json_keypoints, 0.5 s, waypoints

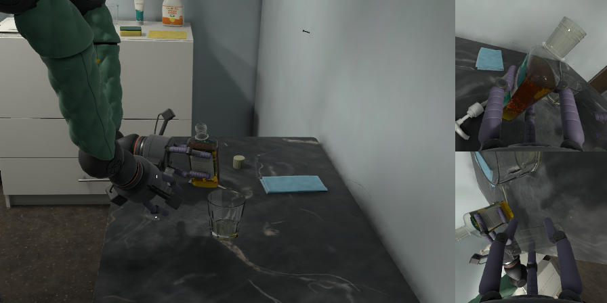R 530 81 81, 45 59 -67, -5 -74 -68, 51. L 628 204 106, 95 -31 -5, -17 -64 75, 55. Camera 535 -913 648, 11 90 -42, 99 -10 5
{"right": {"points": [476.6, 10.1, 162.3, 531.8, 106.8, 105.3, 528.2, 54.7, 57.4]}, "left": {"points": [514.4, 241.0, 111.8, 622.0, 180.0, 134.2, 634.9, 227.9, 78.3]}}

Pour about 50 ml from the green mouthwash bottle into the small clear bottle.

{"right": {"points": [476.5, 10.1, 162.3, 531.5, 103.5, 102.3, 528.4, 58.1, 60.5]}, "left": {"points": [523.2, 241.5, 110.9, 610.7, 154.4, 125.9, 639.7, 202.1, 92.7]}}
